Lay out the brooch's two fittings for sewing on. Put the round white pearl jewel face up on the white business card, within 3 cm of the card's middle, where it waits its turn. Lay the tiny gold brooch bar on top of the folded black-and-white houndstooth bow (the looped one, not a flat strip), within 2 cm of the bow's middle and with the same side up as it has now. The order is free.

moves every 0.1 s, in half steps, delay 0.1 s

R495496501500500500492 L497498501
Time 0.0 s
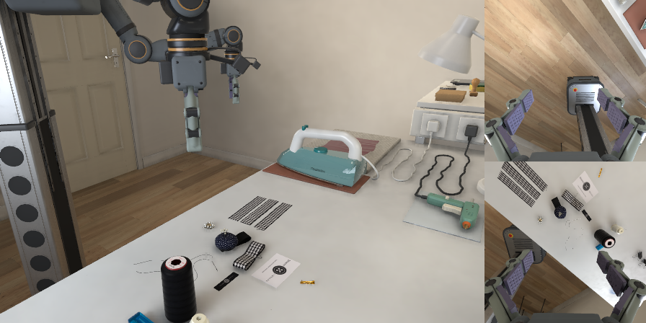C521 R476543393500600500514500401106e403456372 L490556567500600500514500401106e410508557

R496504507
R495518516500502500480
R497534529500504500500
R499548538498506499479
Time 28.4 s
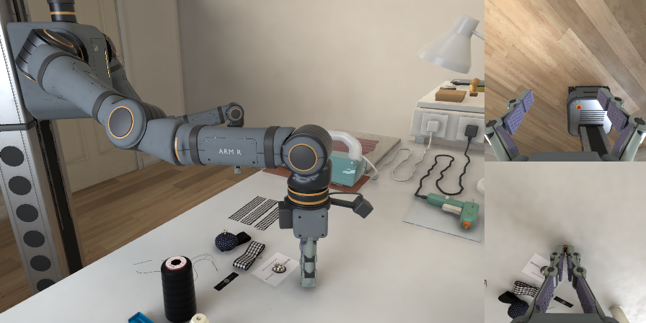C521 R524597371505600500494500400005e447538406 L490624567500600500514500401106e410575556

hold
hold
hold
hold
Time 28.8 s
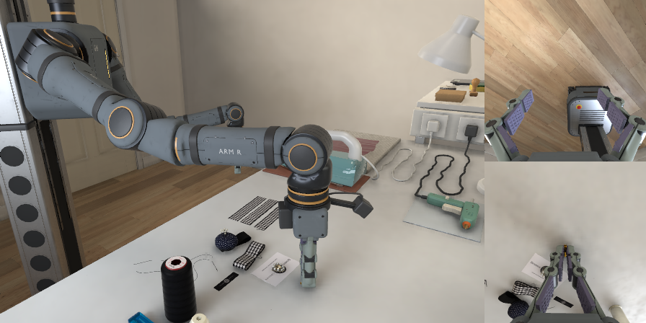C521 R524597371505600500494500400005e447538406 L490624567500600500514500401106e410575556

hold
hold
hold
hold
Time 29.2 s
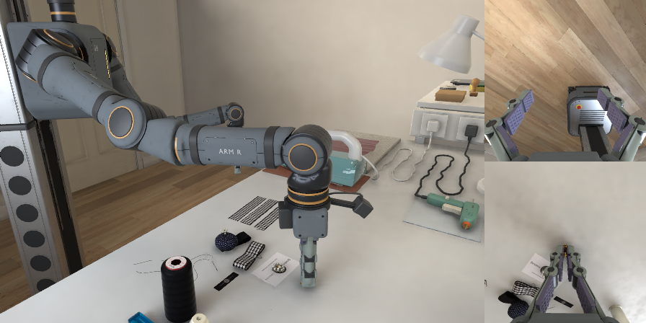C521 R524597371505600500494500400005e447538406 L490624567500600500514500401106e410575556

hold
hold
hold
hold
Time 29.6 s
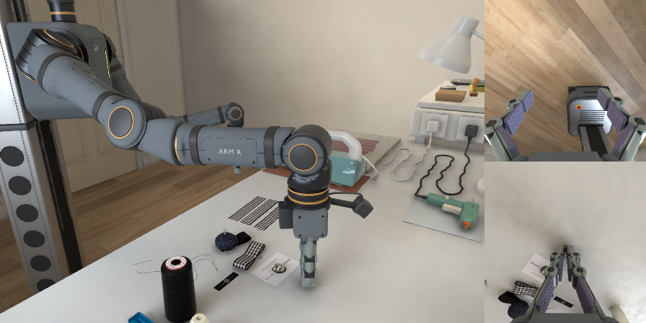C521 R524597371505600500494500400005e447538406 L490624567500600500514500401106e410575556

hold
hold
hold
hold
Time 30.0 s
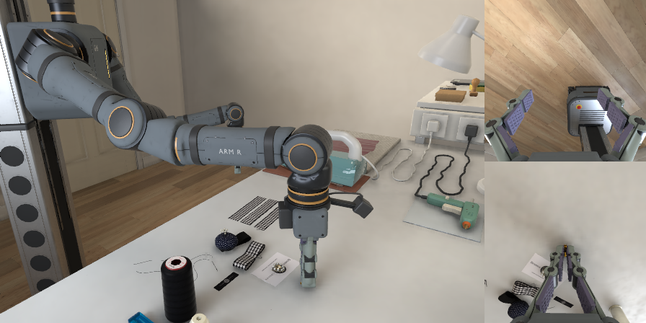C521 R524597371505600500494500400005e447538406 L490624567500600500514500401106e410575556

hold
hold
R496492502
R496486502
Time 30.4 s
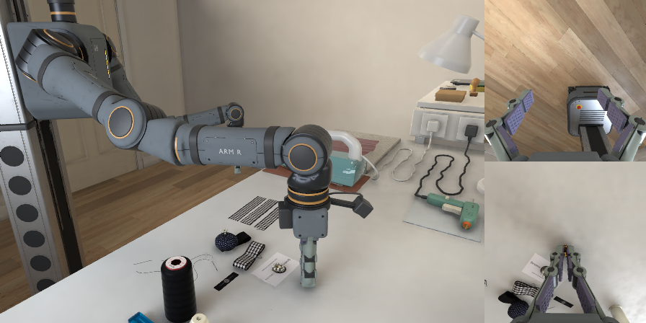C521 R524597371505600500494500400005e447538406 L490624567500600500514500401106e410575556

R496480502
R495476504
R494474503
R494472503
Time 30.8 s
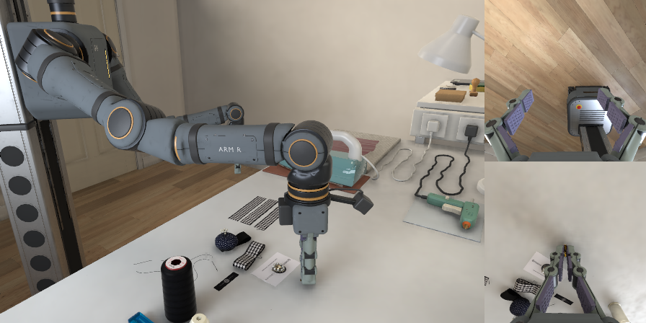C521 R524595371505600500494500400005e447538405 L490624567500600500514500401106e410575556

R491472504500492500500
R489472507500484500500
R483472513500476500500
R476474518500472500500
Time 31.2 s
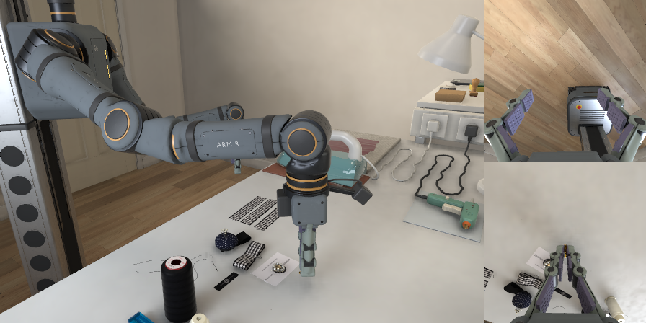C521 R524591371505600500497500400005e446539404 L490624567500600500514500401106e410575556

R468478523500468500500
R463482527500464500500
R462486529500460500500
R462490529502458501500
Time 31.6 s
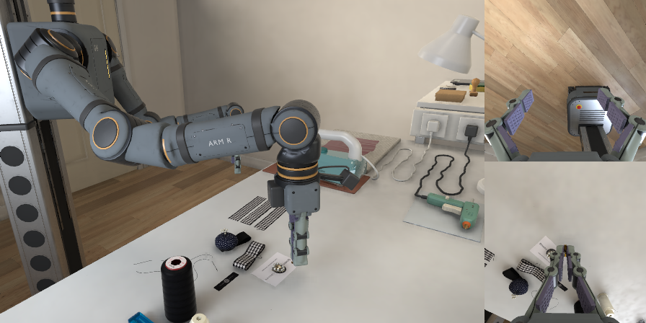C521 R519588375505600500516499401005e439545400 L490624567500600500514500401106e410575556

R461494531502456501500
R460496530502456501500
R459496532502456501500
R459496532502454501500
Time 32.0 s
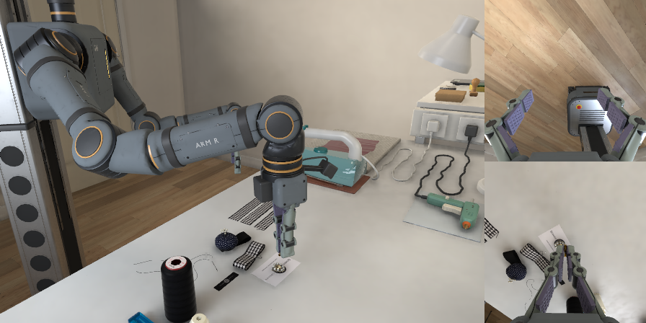C521 R514587379505600501536499407005e434547397 L490624567500600500514500401106e410575556

R460496530502454501500
R461498528502454501500
R461500528500454500500
R463502527500456500500
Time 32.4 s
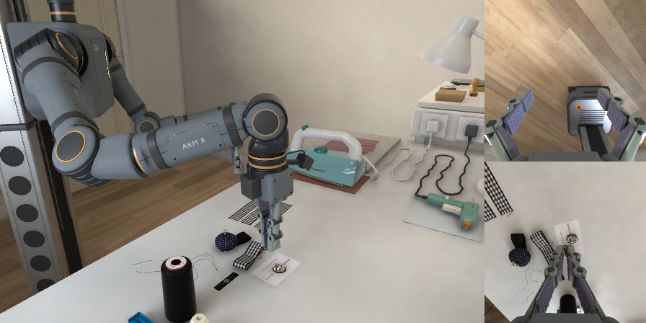C521 R508587384504600503558500419005e427548392 L490624567500600500514500401106e410575556

R464504526500458500500
R468506523502460501500
R473508519502464501500
R479510516502466501500
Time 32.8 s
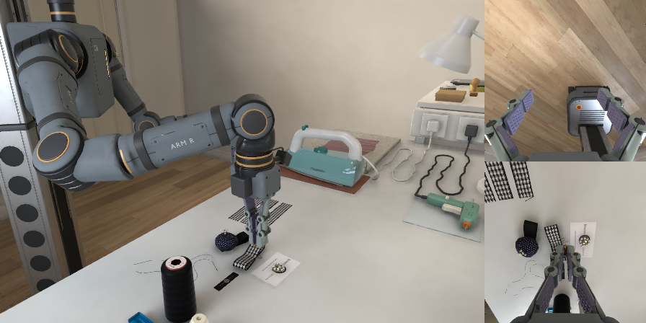C521 R503588388504600503575499434005e421548389 L490624567500600500514500401106e410575556

R484512512502468501500
R488514509500472500500
R490514506500480500500
R493514505
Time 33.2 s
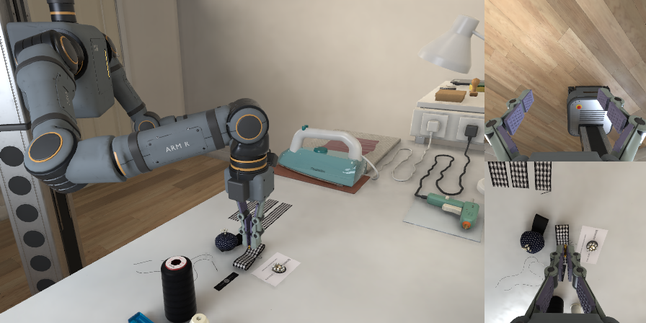C521 R500590390503600504587500450005e418549388 L490624567500600500514500401106e410575556

hold
hold
hold
hold
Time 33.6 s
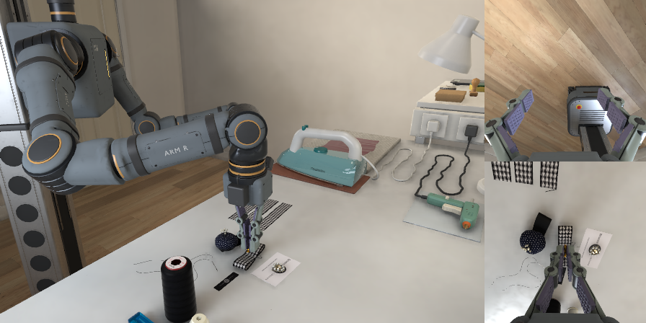C521 R500592390502600505588500453005e418549388 L490624567500600500514500401106e410575556

R496504502
R496508502
R496512502
R496510502
R496506502
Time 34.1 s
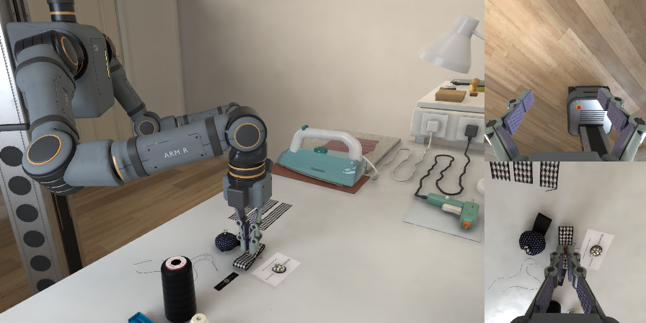C521 R500594390502600505588500453005e418550388 L490624567500600500514500401106e410575556

hold
R497500501
hold
hold
hold
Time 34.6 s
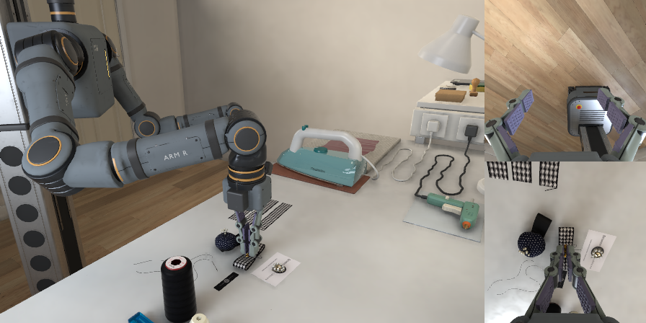C521 R500595390502600505588500453005e417550388 L490624567500600500514500401106e410575556

R496500502
R496502502
R496504502
hold
R499502502
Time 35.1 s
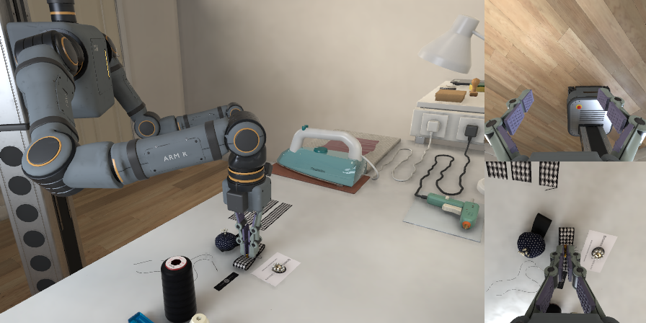C521 R499595390502600505588500453005e417550388 L490624567500600500514500401106e410575556

hold
R499498502
hold
R497496501
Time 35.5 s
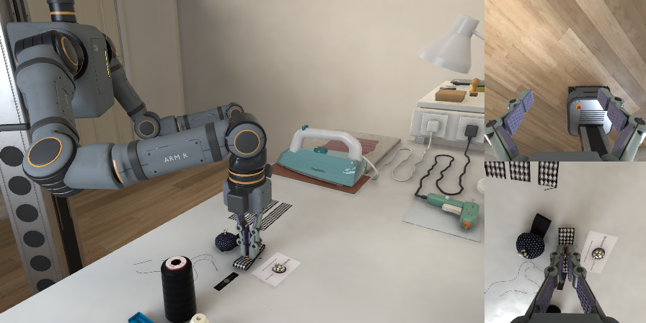C521 R500596390502600504588500453005e417551389 L490624567500600500514500401106e410575556

hold
hold
hold
R497498501500500500504
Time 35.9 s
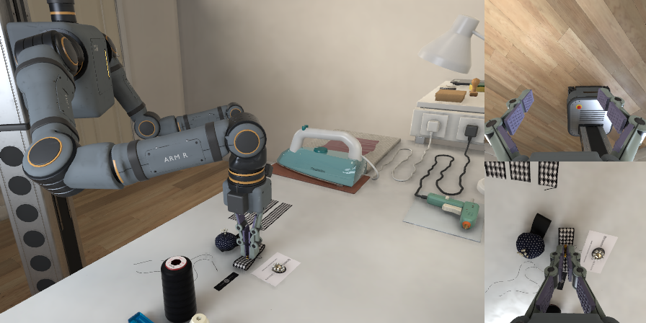C521 R500596390502600505588500453005e417550388 L490624567500600500514500401106e410575556

hold
R497498501500500500507
hold
hold
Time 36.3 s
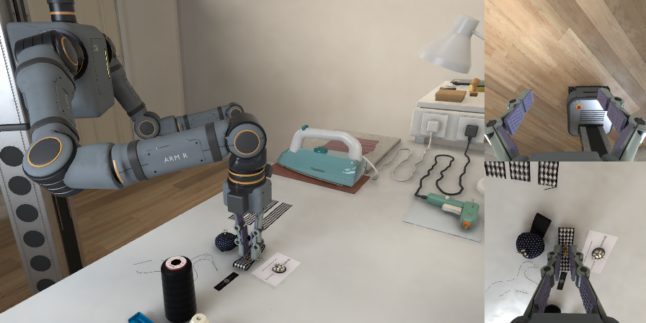C521 R499596390502600505588500453013e417550388 L490624567500600500514500401106e410575556

hold
R496496502500500500504
hold
hold
